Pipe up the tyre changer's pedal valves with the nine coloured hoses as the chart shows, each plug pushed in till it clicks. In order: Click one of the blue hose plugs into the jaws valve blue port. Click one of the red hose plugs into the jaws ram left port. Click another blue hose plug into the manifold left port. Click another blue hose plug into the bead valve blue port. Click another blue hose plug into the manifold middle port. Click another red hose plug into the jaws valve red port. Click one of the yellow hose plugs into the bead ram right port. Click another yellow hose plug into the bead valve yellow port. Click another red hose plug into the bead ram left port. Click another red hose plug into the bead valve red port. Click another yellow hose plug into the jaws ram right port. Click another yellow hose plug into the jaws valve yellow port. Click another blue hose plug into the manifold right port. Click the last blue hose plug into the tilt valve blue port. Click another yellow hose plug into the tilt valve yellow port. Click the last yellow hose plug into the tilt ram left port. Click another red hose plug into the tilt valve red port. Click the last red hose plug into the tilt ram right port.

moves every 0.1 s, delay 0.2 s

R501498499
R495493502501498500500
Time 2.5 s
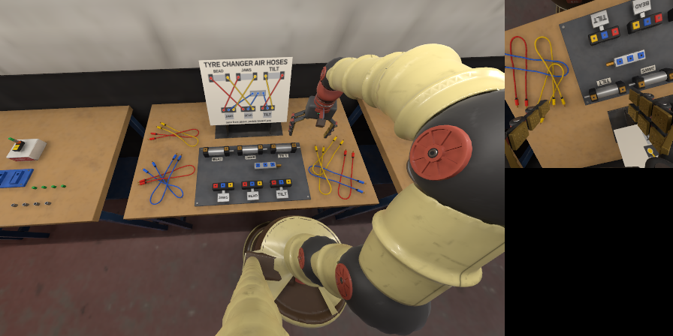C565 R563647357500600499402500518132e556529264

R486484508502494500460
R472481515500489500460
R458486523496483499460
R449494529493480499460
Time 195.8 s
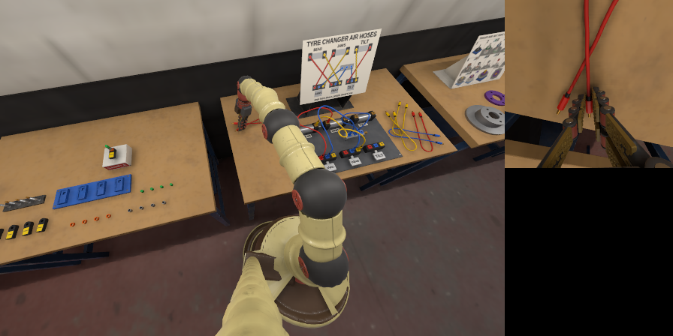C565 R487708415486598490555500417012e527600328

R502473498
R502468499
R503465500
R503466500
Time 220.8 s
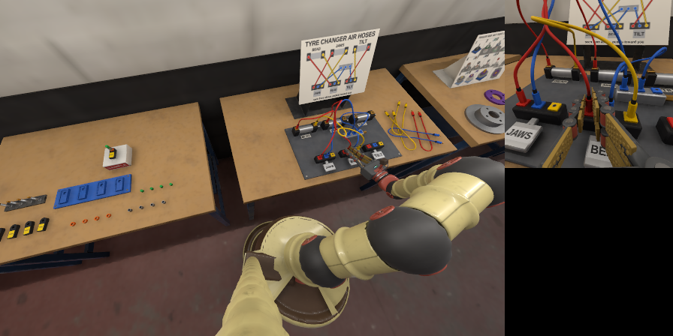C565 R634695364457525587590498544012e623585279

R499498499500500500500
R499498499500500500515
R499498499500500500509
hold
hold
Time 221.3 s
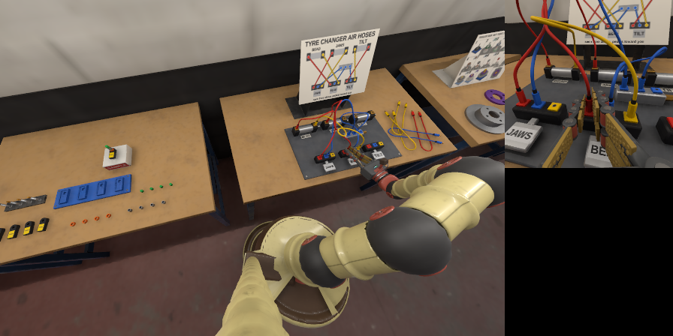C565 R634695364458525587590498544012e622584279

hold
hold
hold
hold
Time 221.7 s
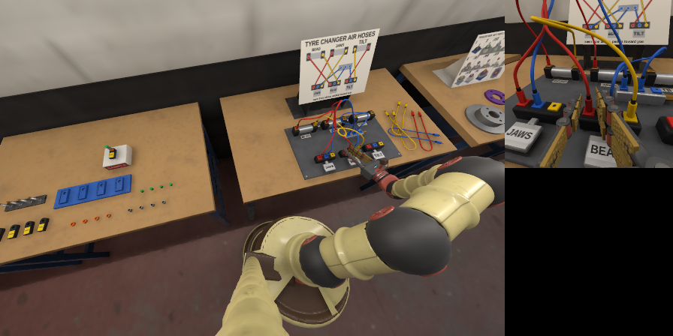C565 R634695364458525587590498544023e622584279

R499499498
R502497493
R505494487
R508481480
R510468476500499500504
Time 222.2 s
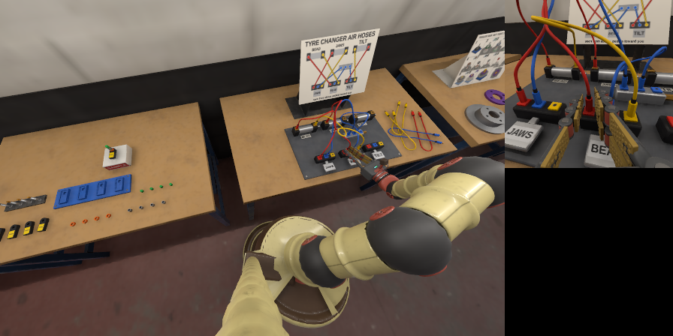C565 R634695363457525587590498544021e622584279

R512453472
R513445470
R513438471
R511436475
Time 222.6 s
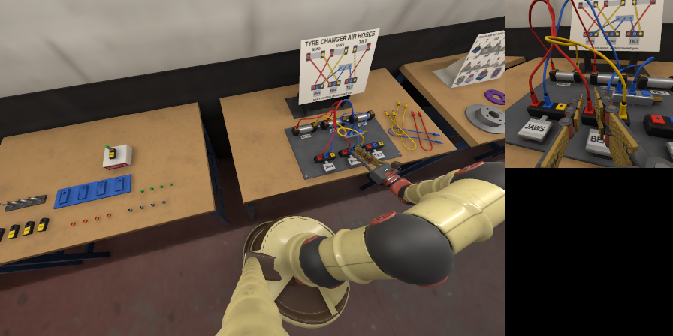C565 R638684355457525587590498544021e621576271

R509433481
R506435485
R503440490
R501451494
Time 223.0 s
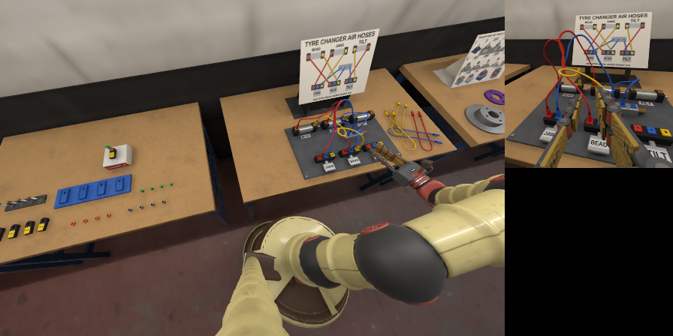C565 R644660345458525587590498544025e612560261

R500470498
hold
R499498499
hold
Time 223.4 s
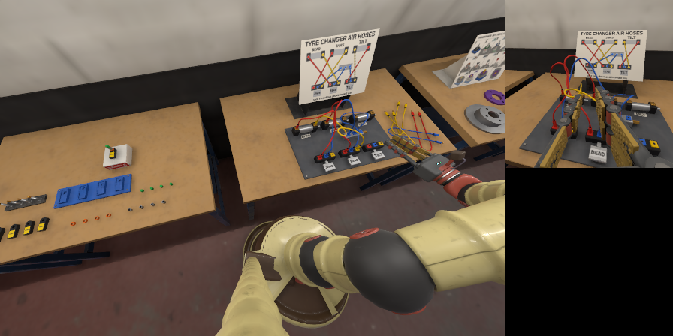C565 R645641343457526587589498545025e604550257

R498498499
hold
B500497502
B500493503
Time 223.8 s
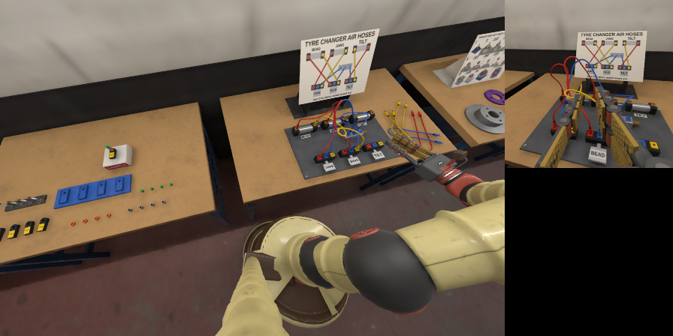C565 R645641342457525587589498545025e604550257

B500489505
B500486507
B500482509
B500478510
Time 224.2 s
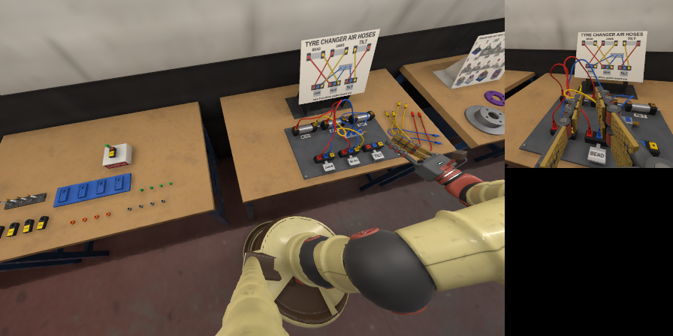C565 R646640342457525587589498545025e605550257

B500474512
B499471513
B499467515
B500464517
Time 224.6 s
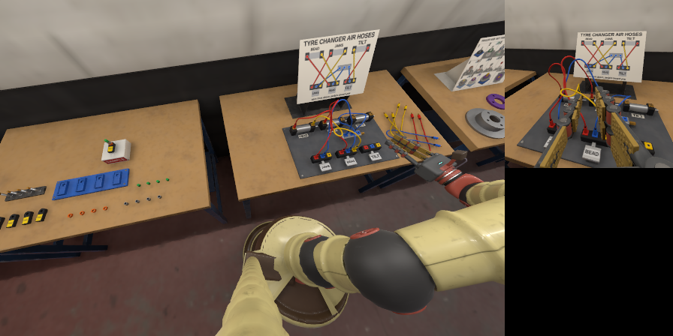C565 R645640342457525587589498545025e605550257

B501460519
B500458520
B500455521
B500452522
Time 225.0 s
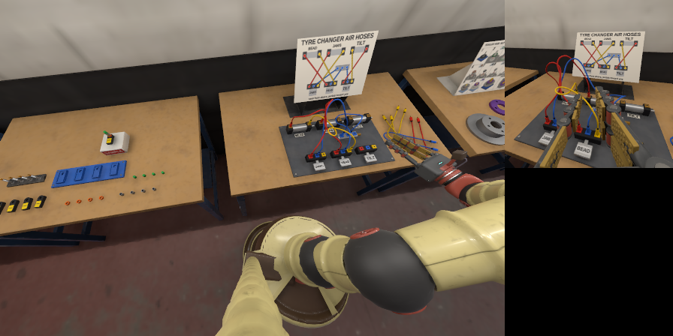C565 R645640343457525587589498545025e605550257

B500448523
B500446525
B501444526
B501442527
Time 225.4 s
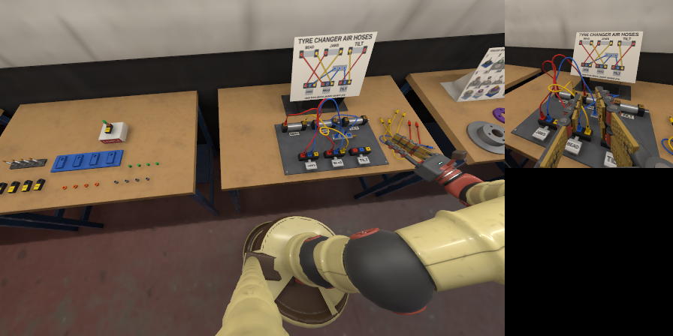C565 R645640343457525587589498545025e605550257

B501440528
B500438529
B501436529
B501435530
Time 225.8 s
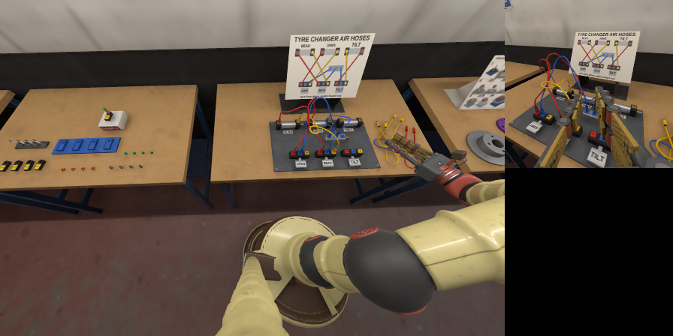C565 R645641343457525587589498545025e604550257

B501434531
B501433532
B501431532
B501431532
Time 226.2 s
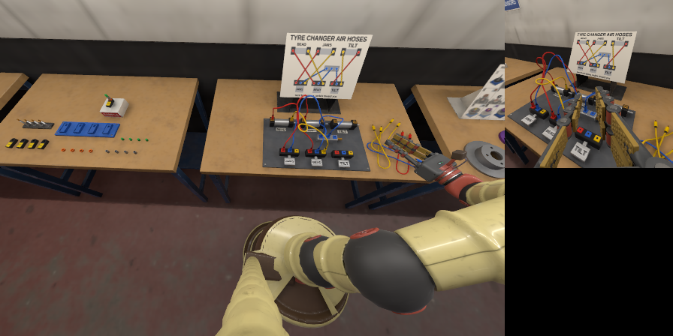C565 R645641343457525587589498545025e607550257

B501431532
B501431532
B501430532
B501430532
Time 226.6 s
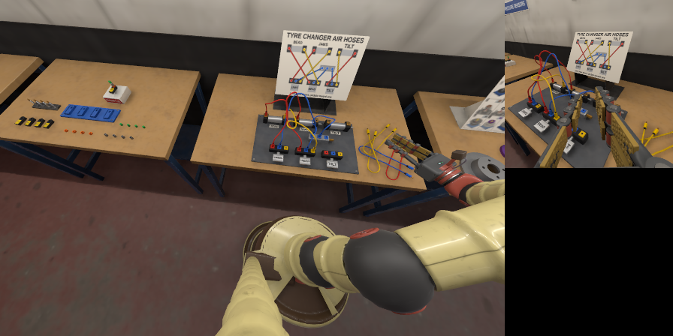C565 R645641343457525587589498545025e604550257

B501431532
B501432532
B501433531
B501434531
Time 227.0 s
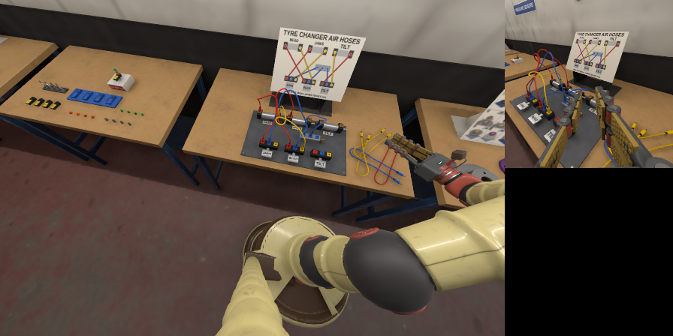C565 R645641343457525587589498545025e607550257

B500435530
B500437530
B501439529
B501440528
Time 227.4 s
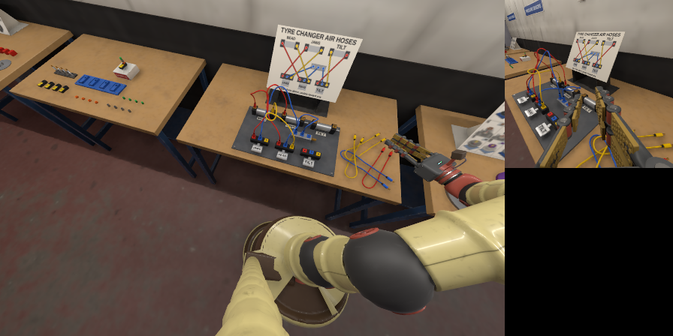C565 R645641343457525587589498545025e604550257

B501442526
B500444525
B500447525
B500450524
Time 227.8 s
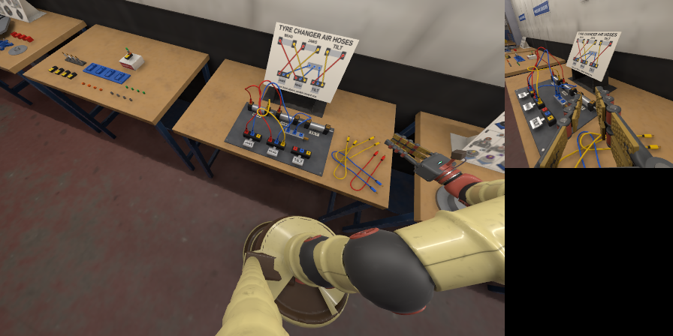C565 R645641343457525587589498545025e606550257

B501452522
B500455521
B500458520
B500462518
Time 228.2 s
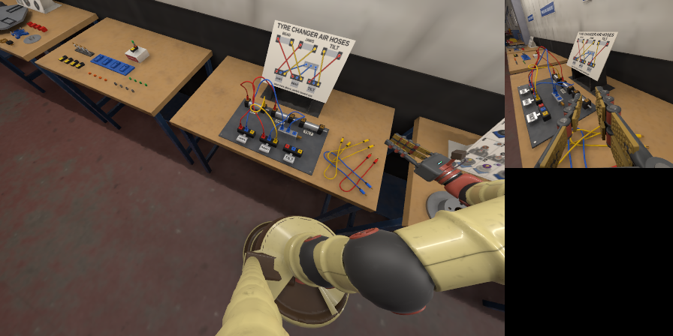C565 R645640343457525587589498545025e603550257

B500464516
B500468515
B500471513
B500475511
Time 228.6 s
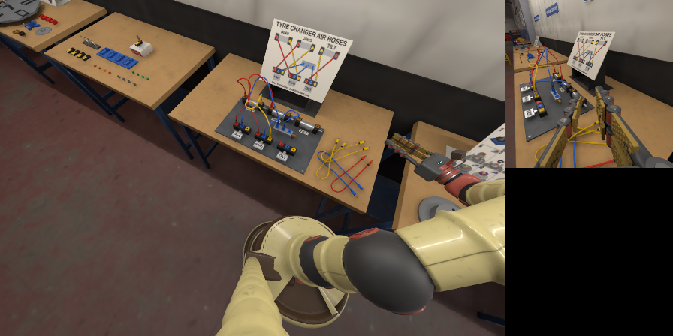C565 R645641343457525587589498545025e603550257

B500479510
B500483509
B500486507
B500490504
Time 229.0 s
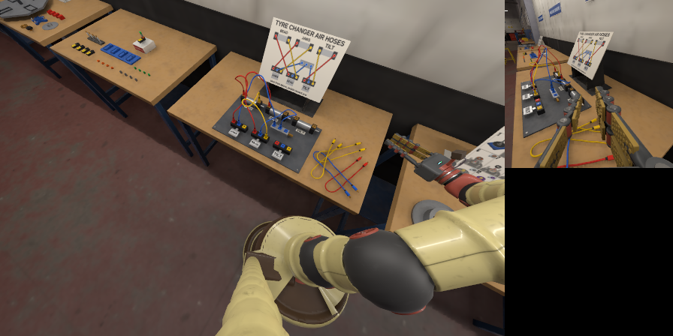C565 R645641343457525587589498545025e603550257

B500494502
hold
hold
R499496500
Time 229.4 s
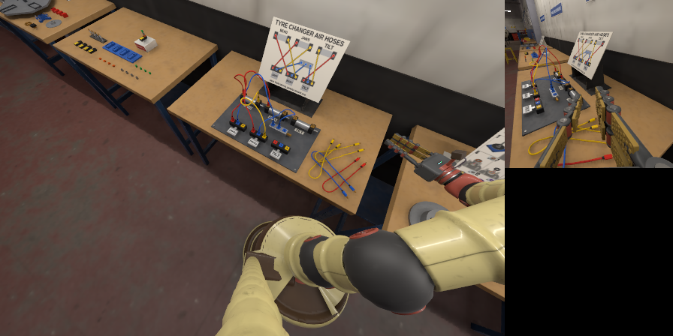C565 R645641343457525587589498545025e603550257

R502486507501500498500
R506476518501502496500
R513476537498508501500
R518485553494515509500
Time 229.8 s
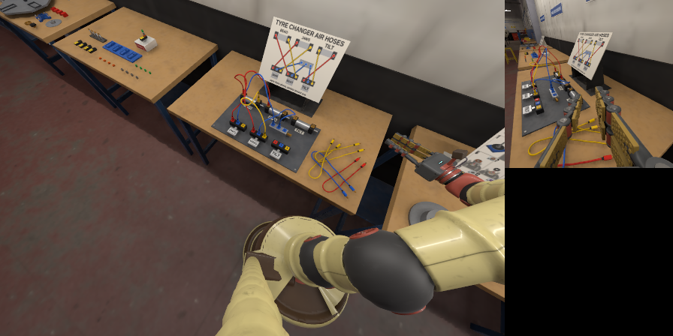C565 R645640343457525587589498545025e603550257

R522497564492522518500
R522505565491527524500
R517511558491530528500
R511513548491531530500
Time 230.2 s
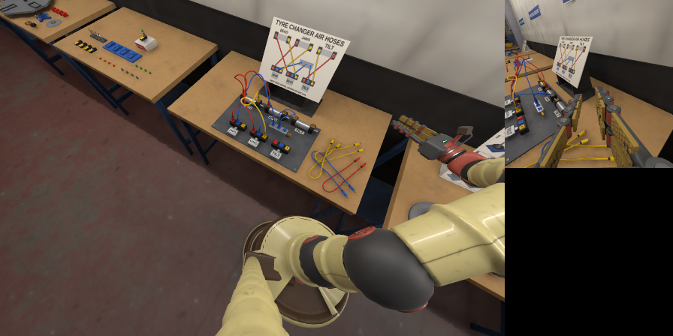C565 R653633363470527591595509529025e601548263

R501515535492531532500
R494516526492530532500
R490517520493530532500
R489515519494530532500
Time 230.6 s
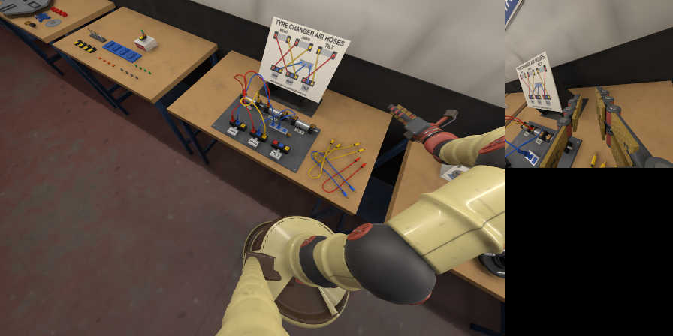C565 R658638382492531595589544493025e597548270

R488511519496531533500
R487505520498531533500
R486502520499531532500
R486500520500531532500
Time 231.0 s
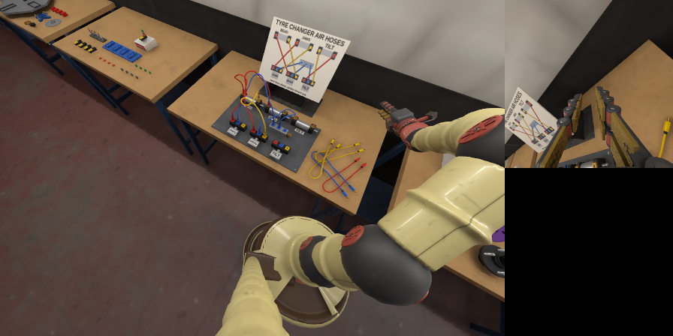C565 R654645392516542589545577455025e589545275

R487499519501532532500
R488499518502532531500
R488499515503529528500
R490498513503525525500
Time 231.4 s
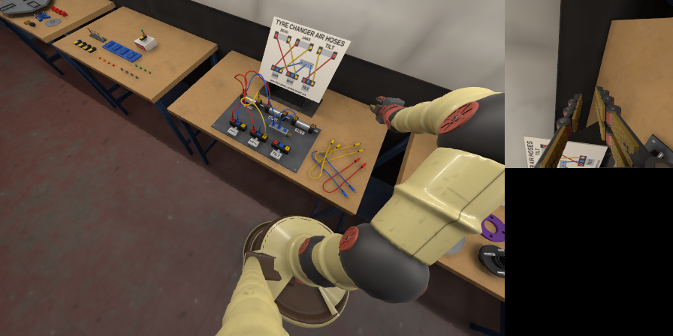C565 R650646400531553579486585449025e582542279

R488501508503524524500
R484505501502526526500
R477513491500529528500
R472519483498531529500
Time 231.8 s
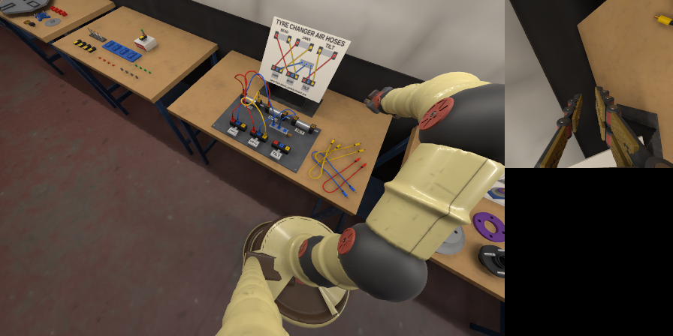C565 R646647406538563568439572466025e578544282

R469529478496531529500
R470536474494531528500
R470542472493531527500
R473546473491531525500
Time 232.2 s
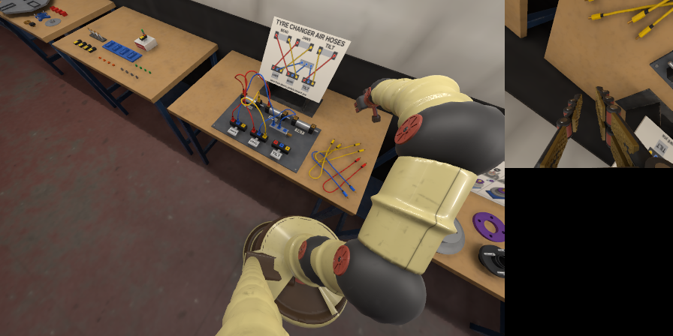C565 R637653402536577553411545494025e574549282

R476548475490529523500
R481546481490524520500
R487541486492519516500
R493535492493513510500
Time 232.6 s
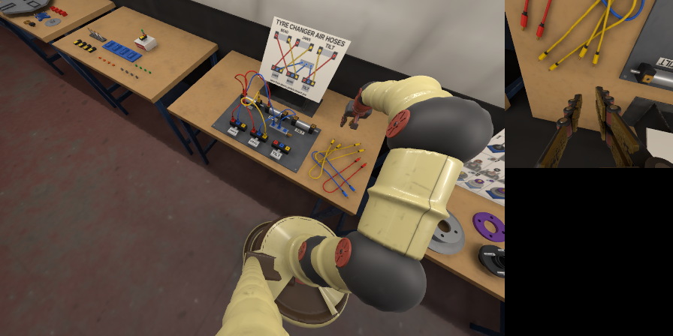C565 R624673390522593529407510536025e575553288

R497527495495507506500
R499514497
R500503498500501501500
R500497499
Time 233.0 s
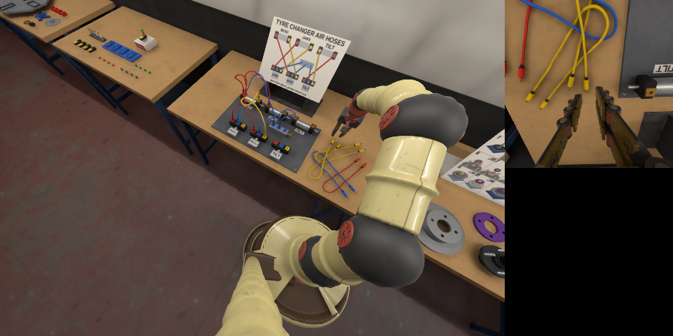C565 R620688386511598515416501554025e579559296

hold
hold
hold
hold
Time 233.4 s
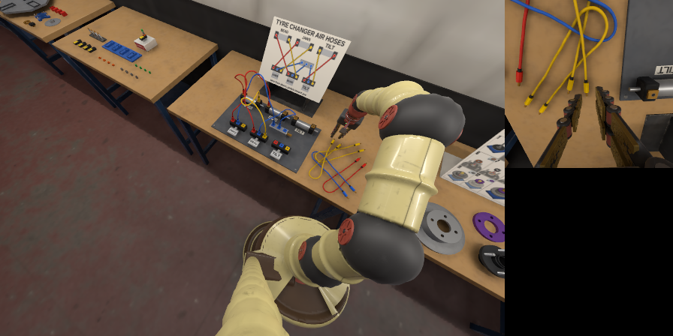C565 R620689386510598515416500555025e580560297

R502499499
hold
hold
hold
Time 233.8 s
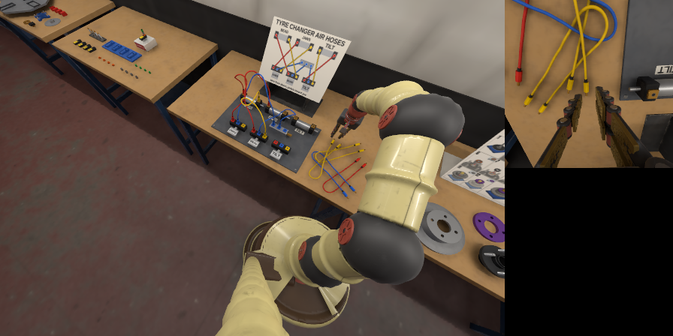C565 R621689387510598515416500555025e580560297

R501512498
R502526497
R503537496
R503534497
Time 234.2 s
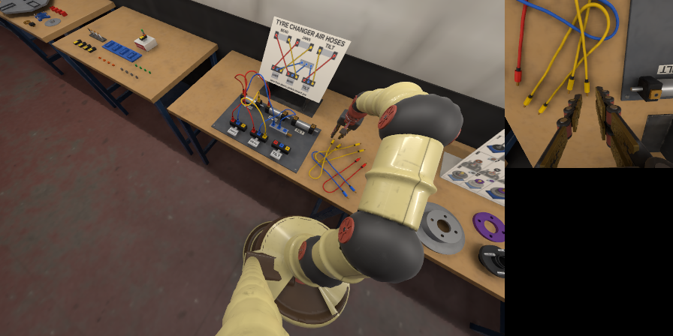C565 R621690387510598515416500555025e580561298

R502527497
R501519499
R500514499
R500511499
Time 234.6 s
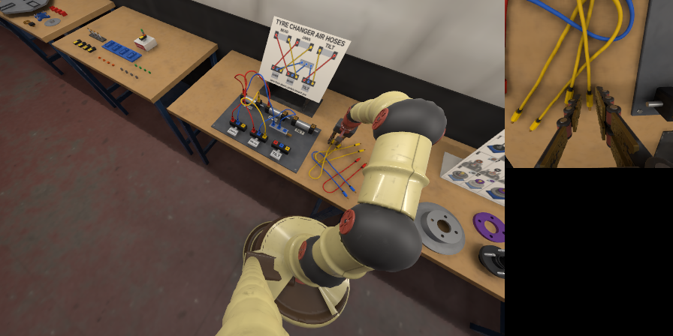C565 R622704386510598515416500555025e583568302

R499506499
hold
R500504499
hold
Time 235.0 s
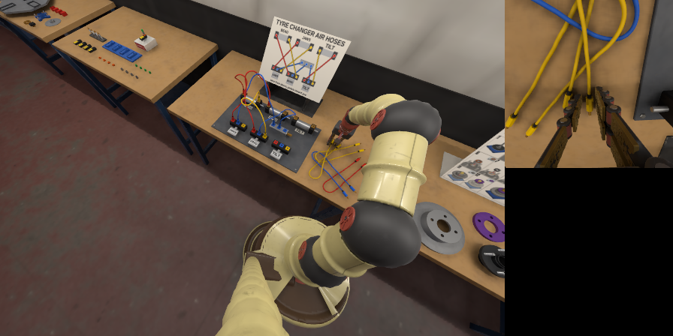C565 R623708387510598515416500555025e584570304

R500504498500501499500
hold
hold
hold
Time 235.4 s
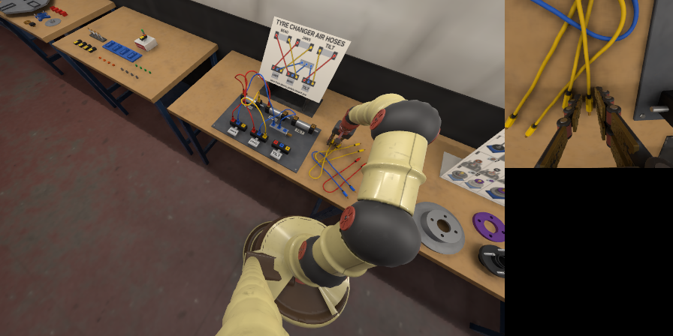C565 R623708387509598515416499555025e584570305

R500502498
R500501498500500499475
R500500498
hold
Re498510500
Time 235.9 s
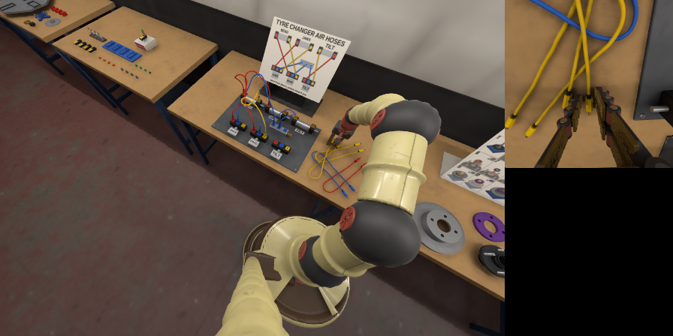C565 R623708386509598515416500555025e584570304

hold
hold
hold
hold
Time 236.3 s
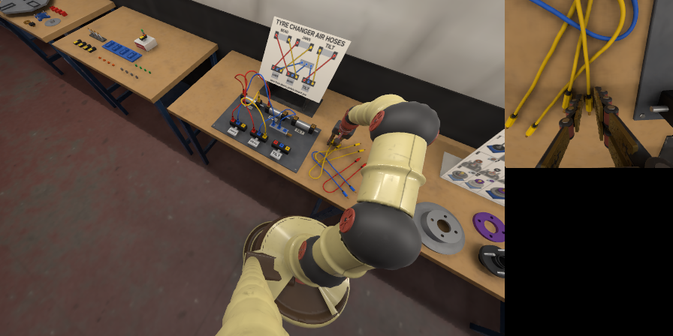C565 R622708386510598515416500555016e584571303

hold
hold
hold
R501496498
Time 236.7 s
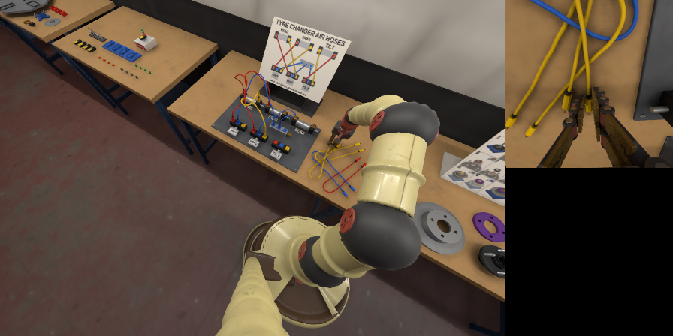C565 R622708386510598515416500555012e583571303

R501491498
R500479499
R498467498
R497457497e493484487
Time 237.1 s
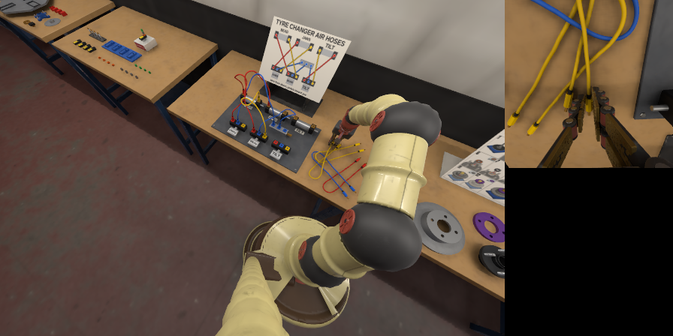C565 R623707386510598515416500555012e583570302

R497456495
R498470497
R499487499
hold
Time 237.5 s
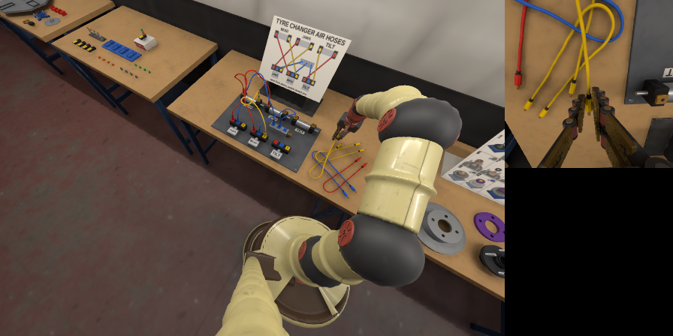C565 R622690385511598516416500555012e580562297

hold
hold
hold
R500497497
